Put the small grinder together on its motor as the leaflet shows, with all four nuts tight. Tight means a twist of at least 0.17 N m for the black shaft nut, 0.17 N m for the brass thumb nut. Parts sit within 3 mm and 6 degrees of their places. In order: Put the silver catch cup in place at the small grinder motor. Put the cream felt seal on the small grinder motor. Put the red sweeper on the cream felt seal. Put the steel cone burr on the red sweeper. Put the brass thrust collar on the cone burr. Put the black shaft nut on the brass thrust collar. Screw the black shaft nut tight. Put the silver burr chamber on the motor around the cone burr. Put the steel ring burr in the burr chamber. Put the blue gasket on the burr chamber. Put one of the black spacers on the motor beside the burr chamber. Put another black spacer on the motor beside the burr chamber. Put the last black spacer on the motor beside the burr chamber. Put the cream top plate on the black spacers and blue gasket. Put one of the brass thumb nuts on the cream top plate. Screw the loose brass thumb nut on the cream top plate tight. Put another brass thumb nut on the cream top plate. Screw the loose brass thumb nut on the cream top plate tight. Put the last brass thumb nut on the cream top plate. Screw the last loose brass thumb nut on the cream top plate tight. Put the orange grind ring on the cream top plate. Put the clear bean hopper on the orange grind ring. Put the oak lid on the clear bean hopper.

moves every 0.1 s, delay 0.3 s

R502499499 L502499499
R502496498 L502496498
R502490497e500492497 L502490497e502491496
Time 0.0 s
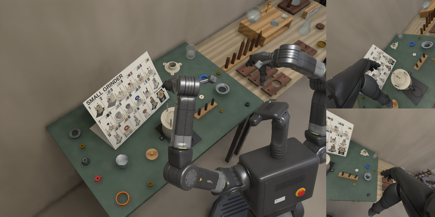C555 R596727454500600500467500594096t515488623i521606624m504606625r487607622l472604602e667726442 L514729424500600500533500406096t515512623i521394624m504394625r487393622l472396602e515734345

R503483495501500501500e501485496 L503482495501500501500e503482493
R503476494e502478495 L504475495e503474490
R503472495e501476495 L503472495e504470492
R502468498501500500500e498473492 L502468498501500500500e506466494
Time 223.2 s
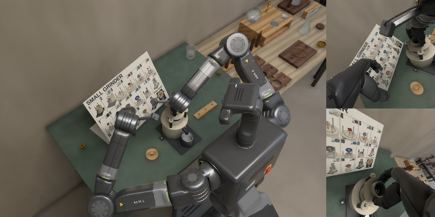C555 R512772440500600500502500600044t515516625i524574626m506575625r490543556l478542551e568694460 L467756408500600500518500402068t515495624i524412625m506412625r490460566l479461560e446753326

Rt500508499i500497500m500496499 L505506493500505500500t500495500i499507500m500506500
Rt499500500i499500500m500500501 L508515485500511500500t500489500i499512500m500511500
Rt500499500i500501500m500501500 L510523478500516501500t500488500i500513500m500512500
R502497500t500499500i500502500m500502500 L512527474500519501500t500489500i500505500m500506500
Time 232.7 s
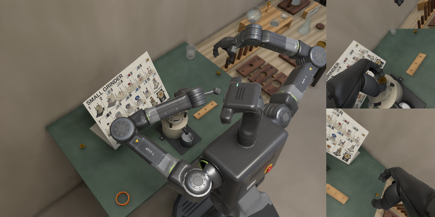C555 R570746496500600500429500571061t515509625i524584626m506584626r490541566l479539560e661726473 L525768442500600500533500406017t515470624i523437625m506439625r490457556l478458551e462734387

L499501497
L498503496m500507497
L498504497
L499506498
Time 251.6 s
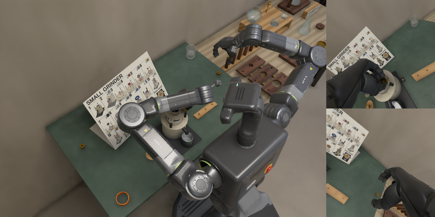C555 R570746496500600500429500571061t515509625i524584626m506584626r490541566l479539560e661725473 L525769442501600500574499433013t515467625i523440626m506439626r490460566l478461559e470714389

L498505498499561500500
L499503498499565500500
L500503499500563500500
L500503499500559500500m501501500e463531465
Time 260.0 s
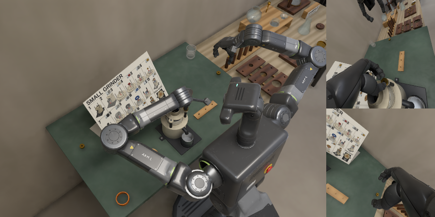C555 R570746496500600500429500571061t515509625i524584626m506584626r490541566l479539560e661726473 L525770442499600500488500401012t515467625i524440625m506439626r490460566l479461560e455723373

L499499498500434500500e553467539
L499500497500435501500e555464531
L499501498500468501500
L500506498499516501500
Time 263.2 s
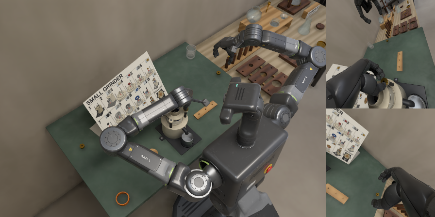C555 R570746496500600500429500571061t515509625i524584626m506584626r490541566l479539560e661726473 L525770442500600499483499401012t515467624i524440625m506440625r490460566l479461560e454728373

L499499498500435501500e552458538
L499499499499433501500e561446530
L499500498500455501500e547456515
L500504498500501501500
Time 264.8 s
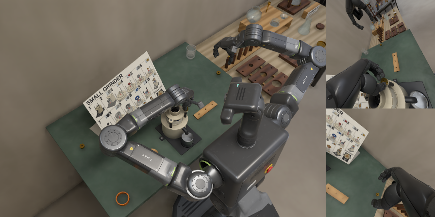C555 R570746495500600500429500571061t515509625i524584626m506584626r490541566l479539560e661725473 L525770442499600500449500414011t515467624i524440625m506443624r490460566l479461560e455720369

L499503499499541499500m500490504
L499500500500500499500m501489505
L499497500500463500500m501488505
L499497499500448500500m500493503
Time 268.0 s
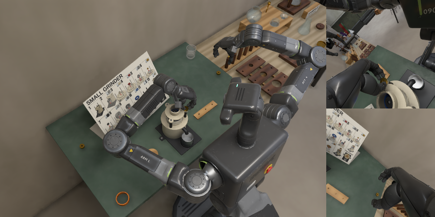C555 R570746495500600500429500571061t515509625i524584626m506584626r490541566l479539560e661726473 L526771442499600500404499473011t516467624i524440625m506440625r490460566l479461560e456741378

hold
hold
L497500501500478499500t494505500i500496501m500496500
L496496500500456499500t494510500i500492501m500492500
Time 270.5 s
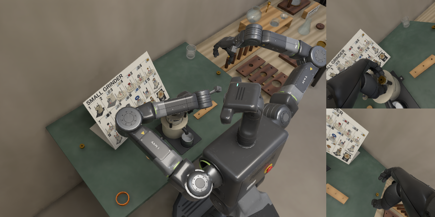C555 R570746496500600500429500571061t515509625i524584626m506584626r490540566l479539560e661725473 L525773442500600500556500417029t515475624i524431626m506432625r490460566l479461560e467720389

Li500506500
Lt500496500i500506500m500505500
Lt500496500m500500499
Lt500496500i500502499
L500499498t501494498i499506498m500505498
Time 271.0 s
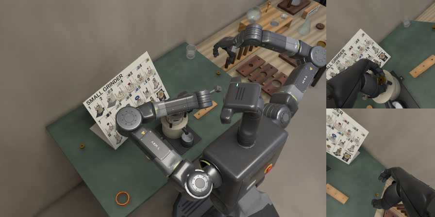C555 R570746496500600500429500571061t515509625i524584626m506584626r490540566l479539560e661725473 L525773442500600500557500418020t515471624i524437626m506435626r490460566l479461560e467720389

L500499498500502500500t502481493i498512496m499513496r500500498l500500498
L500499498500511500500t503476491i498515495m499515495r500500497
L500499498500520500500t503475490i498515494m499514494l501500497
L499499498500526499500t502473489i497516494m500515494r500500497
L499498498500526499500t501471487m500515493r500500497l501500497
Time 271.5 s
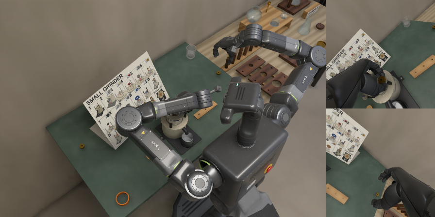C555 R570746496500600500429500571061t515509625i524584626m506584626r490540566l479539560e661725473 L525773442500600500556500417016t515469624i524438626m506436625r490460566l479461559e467720389

L500498498500517500500r500500497
L500499498501508500500t500473489m499513494r500500497l500500498
Lt499476491i498515495m499512495r500500497l500500498
Lt498479491i498513495m499511495l500500498
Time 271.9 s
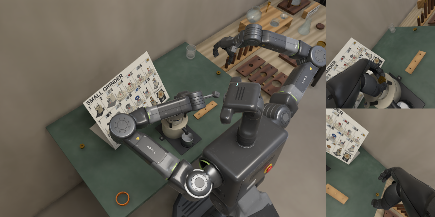C555 R570746496500600500429500571061t515509625i524584626m506584626r490540566l479539560e661725473 L525773442500600500530500404015t517468624i524439625m507438625r490460562l479461556e461724382

Lt498481493i498512496m499510496r499499498l500499498
L500499498500505500500t497484495i498510497m500508497
L500499498500515500500l500499499e493502489
L499499498500524500500t497483494i498510496r500499499l500499499
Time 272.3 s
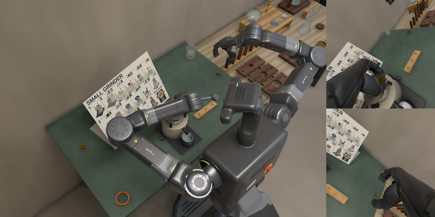C555 R570746496500600500429500571061t515509625i524584626m506584626r490540566l479539560e661726473 L525773442500600500523500403015t517468624i525439626m506438625r491460558l479461553e460725381

L499499498500527500500t498484494
L499499498500522500500i498509497r500498499l500499499
Lt497481493i498512496m499509496
Lt498476491i497514495m499512495
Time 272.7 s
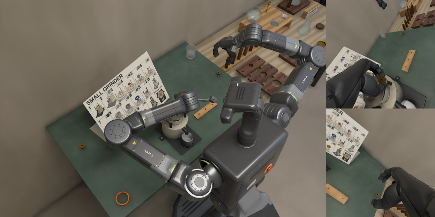C555 R570746496500600500429500571061t515509625i524584626m506584626r490540566l479539560e661725473 L525773442500600500506500400015t516469624i524439626m506437625r490459557l478459552e457726377

L500498499500501500500t498475490i497515494r500499500
Lm500512495
Lt497475490
L499499499500502500500
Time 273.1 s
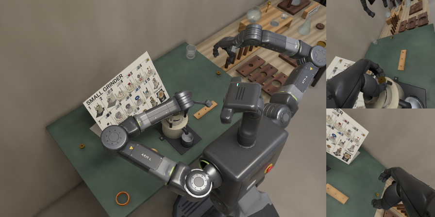C555 R570746496500600500429500571061t515509625i524584626m506584626r490540566l479539560e661725473 L525773442500600500487500401015t517468624i524439626m506438625r490458556l478458551e455728374

L499499499500511500500
L499499498500520500500t496477491i498513496m500511496
L499499498500526499500
L499499499500525499500t496478492m500510496
L499499499500518500500t495480493i498513496
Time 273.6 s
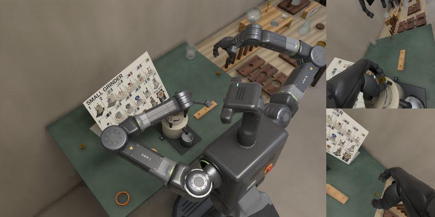C555 R570746496500600500429500571061t515509625i524584626m506584626r490540566l479539560e661725473 L525773442500600500482500402015t517468624i524439625m506438625r490457556l478458551e454729373

Lt495481493i498512496m500509496
Lt493482494i498511496m500507497
Lt493484494i498510496
Lm500506497
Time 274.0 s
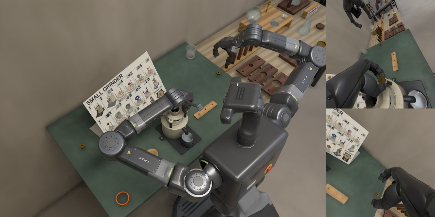C555 R570746495500600500429500571061t515509625i524584626m506584626r490540566l479539560e661725473 L525773442500600500454500411015t517469624i524439626m506438625r490457556l478458551e452733371

Lt496492498i499505499m500503499
Lt501500500i500500501m500501500
Lt500501500i500499500m500499500
Lt499501500i500499500m500499500
L500499498500491500500t498502500i500498500m500498500
L500499498500474500500t499503500i500498500m500497500
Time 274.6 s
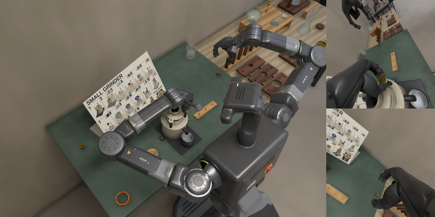C555 R570746496500600500429500571061t515509625i524584626m506584626r490540566l479539560e661725473 L525773442500600500453500412017t518470624i524438626m506437625r490457556l478458551e452733371

L501499498500461500500t498505500i500494499m500495500r500501502l500501503
L501499499500455500500t498503500i500495499r500502506e514477521
L501499499501454500500i500497499m500498500r500501505l501502506
L501499500501453500500r500501503l500501503
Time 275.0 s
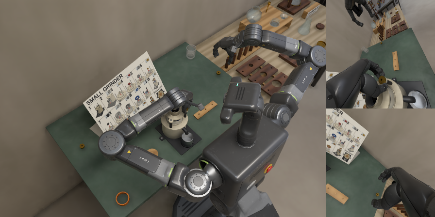C555 R570746496500600500429500571061t515509625i524584626m506584626r490540566l479539560e661725473 L525773441500600500459500409021t517472624i524436626m506435626r490457556l478458551e453731371

L501498499501463500500r500500502l500500503
L500498499500478500500r500500502l500500502
Lr500500502
Lr500500502
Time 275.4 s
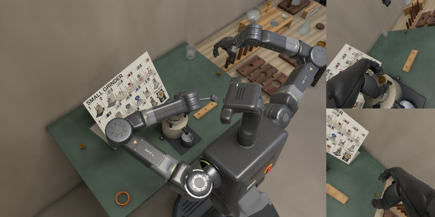C555 R570746496500600500429500571061t515509625i524584626m506584626r490540566l479539560e661726473 L525773441500600500525500403029t515475624i524431625m506431626r490459562l478460556e460724381

Lr500500502l501500501
Lt500497500i500502500m500503500r500501502l501501502
L501500499t500495500i500507500m500505500
Lm500505500
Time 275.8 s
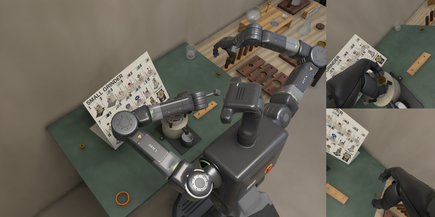C555 R570746495500600500429500571061t515509625i524584626m506584626r490540566l479539560e661725473 L525773441500600500543500410029t515475624i524431625m506431626r490459564l478460558e463722385

Lt500496500m500506500
Lt500496500i499500500m500500499
Li500499500m500500499
Lt501487496i499507498m500508497r500500499l500499499
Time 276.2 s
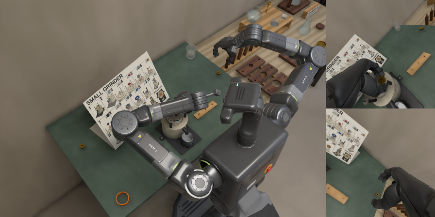C555 R570746496500600500429500571061t515509625i524584626m506584626r490540566l479539560e661725473 L525773442500600500543500410021t515471624i524436625m506435626r490460566l479461560e464722385

Lt502473489i498516495m499517494r500500497l500500497
L499499499500501500500t503471487i497517494m499518492l501500497
L499499499500510500500t502475489i498514495m499516493r500500497l501500497
L499499498500519500500i498514495m500516493r500500497l501499497e490503486
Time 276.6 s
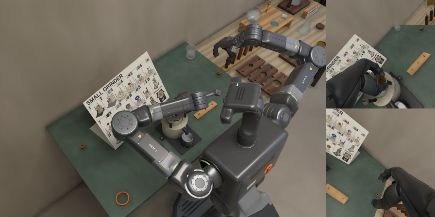C555 R570746496500600500429500571061t515509625i524584626m506584626r490540566l479539560e661725473 L525773441500600500543500410016t516468624i524437625m506436625r490460565l479461559e464722385

L499499498500525500500t502472488i498515495m500517493r500500497
L499499498500525500500t499476490i497513495m501513494r500500497l500500498
L500499498500517500500t497474489i497515495m500514494r500500497l500500498
Lt496472488i497516494l500500498
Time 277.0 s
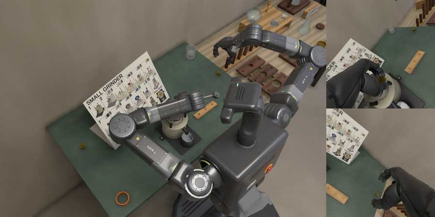C555 R570746496500600500429500571061t515509625i524584626m506584626r490540566l479539560e661725473 L525773442500600500528500404014t518467624i524439625m505438625r490460561l479460555e461723383

Lt495470487i497517493m500515493r500499498l500499498
Lt495472488i497516494
Lt494474488i497514494m501514493r499499499l500499499
L499498499500506500500t493476490i497513495m501513494r499499499l500499499
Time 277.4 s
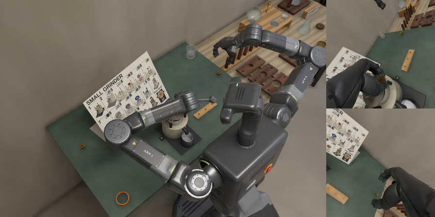C555 R570746496500600500429500571061t515509625i524584626m506584626r490540566l479539560e661725473 L525773442500600500509500400013t521467623i524439625m505439625r491460558l479460553e458725378

L500499499500515500500t492477491i497512496
L499499499500523500500m501512495r500499499l500499499
L499499498500526499500t491478491i497511496r500498499
L499499499501521499500t490479491m500511495
L500499499501512500500t489480492i498510496m500511495
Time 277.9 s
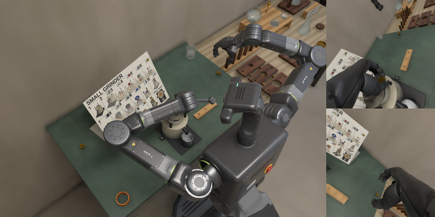C555 R570746496500600500429500571061t515509625i524584626m506584626r490540566l479539560e661725473 L525773442499600499502499400013t521467624i525440625m505439625r490459557l478459551e457726377

Lt488481492
L499499499500501500500t488478491i498511496m501512495
Lt488477490
L499499499500502499500t488475489i497512496m500513494
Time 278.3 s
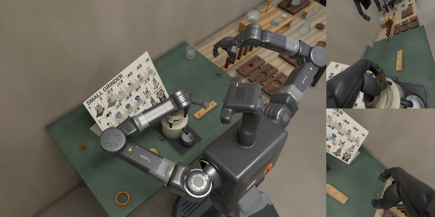C555 R570746495500600500429500571061t515509625i524584626m506584626r490540566l479539560e661725473 L525773442500600500475500403013t521467624i524439625m505438625r490457556l478458551e454730372

L499499499500510500500t487475489m500513494
L499499499500520500500
L499499499500526500500t487475489
L500499499500525499500e498508497
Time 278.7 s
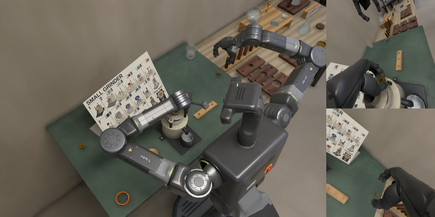C555 R570746496500600500429500571061t515509625i524584626m506584626r490540566l479539560e661726473 L525773441500600500474500404013t521467624i524439625m505438625r490457556l478458551e454730372

L501499499500517500500t494476490i498514495m501511495
hold
hold
Lt494477491i498513495m501510496
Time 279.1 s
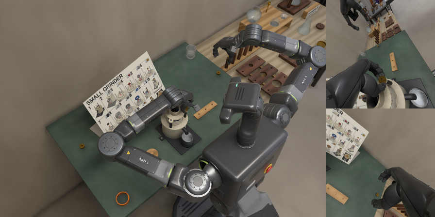C555 R570746496500600500429500570061t515509625i524584626m506584626r490540566l479539560e661726473 L525773442500600500446500416015t514468624i524438626m505439625r490457556l478458551e452733370

hold
Lt496488496i499507498m500505498
Lt500499500i499500500m499500500
Lt506503501i499499500m499498500
L502499497500500500500t506503501i499498500m500497500
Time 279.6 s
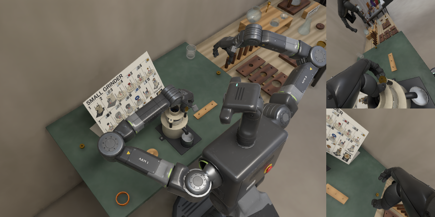C555 R570746496500600500429500571061t515509625i524584626m506584626r490540566l479539560e661726473 L524773442500600500444500417015t514469624i525438625m506439625r490457556l478458551e452733370

L502499497500490500500t504502500i500498500m500497500
L501500497500472500500t503502500i500497500m500497500e504491505
L501499498500456500500t502504500i500495500m501495500r500501504l500501503
L501499499500447500500m501495500
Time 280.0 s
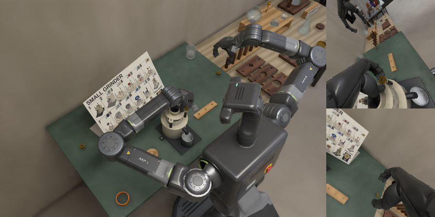C555 R570746496500600500429500571061t515509625i524584626m506584626r490540566l479539560e661726473 L525773442500600500443500418019t511471624i524436625m505438625r490457556l478458551e452733370

L501498499500444500500t501502500i499498500r500502507l501502506
L500499499501443501500m500499500r500500504l500501503
L500499500501451501500r500499503l500500503
L499498500501470501500m500501500r500500502l500500502
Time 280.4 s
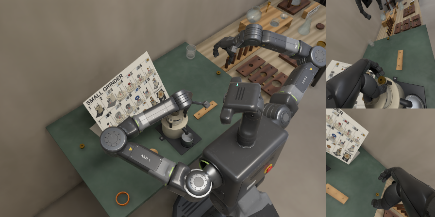C555 R570746496500600500429500571061t515509625i524584626m506584626r490540566l479539560e661725473 L525773441500600499488499401027t514474624i524432625m506432625r490458559l478459553e455728375

L499498499
hold
Lr500501501l500500501
Lt500499500i500502500m500502500r500501502l501501502
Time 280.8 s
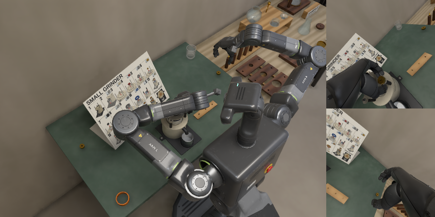C555 R570746496500600500429500571061t515509625i524584626m506584626r490540566l479539560e661725473 L526773442500600500546500411028t515475624i523432625m506431625r490458563l478460557e465722387

L500500499500499500500t500496500i500505500m500505500
Li500505500
Lt500496500i500505500m500505500
Lt500497501i500501500m501500500
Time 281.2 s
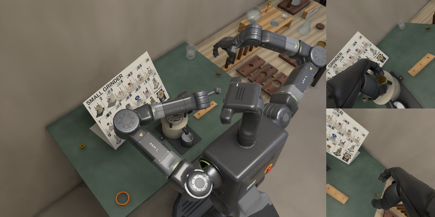C555 R570746495500600500429500570061t515509625i524584626m506584626r490540566l479539560e661725473 L525773442500600500550500413028t515475624i523432625m506432625r490460565l478460559e465722387

Lt500497501m500499500
Lt501490497i499507498m500507497r500500499l500500499
Lt503476490i498515495m499515494r500500497l500500497
L500499499500501500500t504468484i497520492m499519491
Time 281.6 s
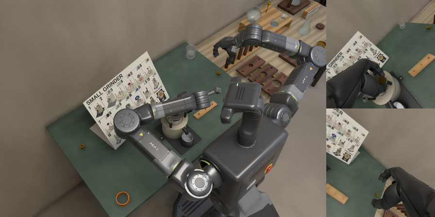C555 R570746496500600500429500571061t515509625i524584626m506584626r490540566l479539560e661725473 L525773442500600500551500414020t515471624i524436626m506436626r490460566l479461560e465722388

L500499498500511500500t504470486i497518493m499517492r500500497l501500497
L500498498500523500500t504469486m499518492r500500497l501499497
L499498498500532500500i497518493r500500497
L499498499500535500500t502470487i497518494m500517493r500500497l500500498e480510474
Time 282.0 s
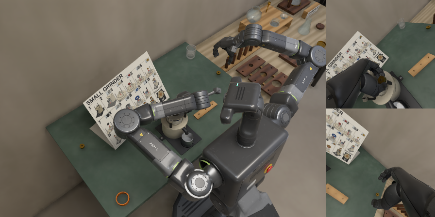C555 R570746496500600500429500571061t515509625i524584626m506584626r490540566l479539560e661725473 L525773442500600500550500414015t515468624i524438625m506437625r490460564l479461558e465722388

L500498499500535499500t500472488i497517494m501514494r500500497l500500498
L500498499500534499500t496475489i497516494m502511495l500500498
L501498499501524499500t493478491i498514495m502508496r500499498l500499498
L502498498501512500500t490481493i499512496m502507497r500499498
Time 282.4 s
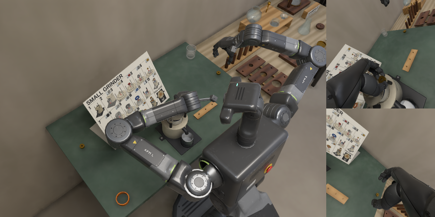C555 R570746496500600500429500570061t515509625i524584626m506584626r490540566l479539560e661725473 L525773442499600499510499401013t521467624i524438625m504441624r490460560l479460554e459726380

Lt488483494m501507497l500499499
Lt487484494m500507497r499499499l500499499
Lt488485495i499510497m500507497
L498499498500504500500t489486495i499508498m500507497r499499499l500499499
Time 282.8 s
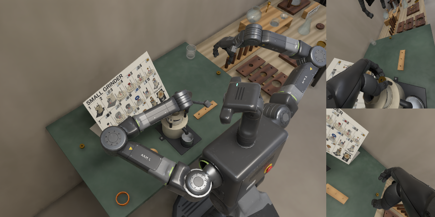C555 R570746496500600500429500571061t515509625i524584626m506584626r490540566l479539560e661726473 L525773442500600500483500401013t523467624i523438625m506439625r491459557l479459552e454730374

L498499498500513500500t489485494i499506498m501509496r500498499
L497499499499521500500t489486494m501508497
L497499499499525500500
L497499499500523500500
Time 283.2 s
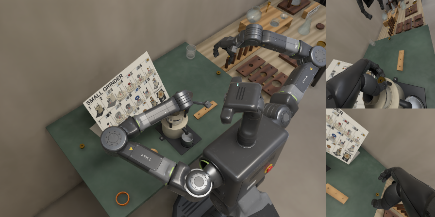C555 R570746496500600500429500571061t515509625i524584626m506584626r490540566l479539560e661725473 L526773442500600500482500402013t520467624i524441625m505438625r490458557l478458551e454730374

Lt488483493i499506498m499513494
L495499501500505500500t488483493m499514494
Lt488483493i499506498
L495498501500500500500i499505498m500514494
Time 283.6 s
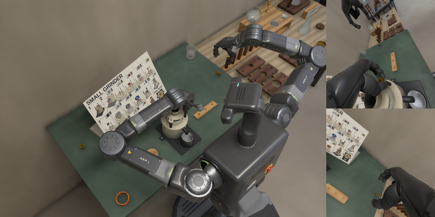C555 R570746495500600500429500571061t515509625i524584626m506584626r490540566l479539560e661725473 L526773441500600500454500411011t519466623i524442624m507436626r490457556l478458551e453734371

R499500500i500499500m500498500 Lt491486494i499504499m500512495
R500510507t500506500i500494500m500492500 Lt495494498i500501499m500505498
R503523516500501500500t500510500i500489500m500493500 L495499501500499501500t500501500i500499500m499500500
R505536526500502500500t500510500i500496500m500494500 Li500499500m499499500
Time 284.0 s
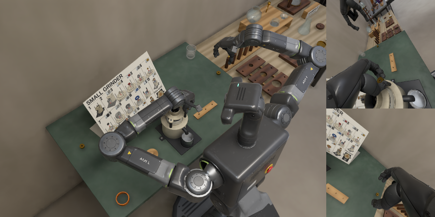C555 R570746495500600500429500571061t515509625i524584626m506584626r490540566l479539560e661725473 L526773441500600500450500413010t520465623i524443624m507437626r490457556l478458551e452734371

R507544532500503500500t500503500i500495500m500495500 L496498501t498502500i500499500m500499500
R508547534t500503500 L494490500500499500500t498502500i500498500m500498500
R508549534500503500500t500506499i500494499m500496499r500500499l500500499 L491479498500498500500t497504500i500497500m500497500
R508548534501503500500t500501500i500499500m500500499r499500500l500501500 L479473494500496500500e495484483
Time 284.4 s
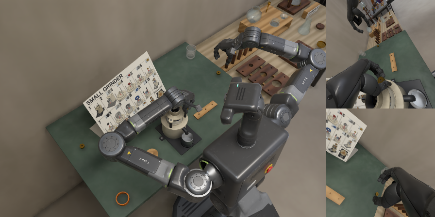C555 R572756502500600500430500572044t515518625i524576626m506576626r490540566l479539560e663730472 L526773441500600500450500413014t522466623i524441625m506435626r490457556l478458551e452734371

R509549534501503500500t500501500 L466472488499494500500t498502500i499497500r500501501l500501501
R509548534501503500500t500499500m500501500 L454476483500491500500t497502500i500496500m500500499r500501502
R509547534 L450480481500491500500t497502501r500502506l501502505
R508547533501503500500r501500500l500499500e493501507 L448483481500490500500t497503501i500497501r500501504l501501504
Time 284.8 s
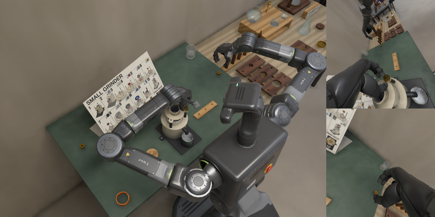C555 R574773515500600499433501574036t515522624i524572625m506572625r490540566l479539559e665736472 L522767441500600500452500412020t520470623i524438625m506432626r490457556l478458551e452731368

R508546532e490500508 L447484481499490500500r500501507l501501506
R506541524501502501500e490502508 L448484481500490500500l500501504
R504536514 L447484481500491500500r500501504l500501504
R501523504 L447483481500491500500
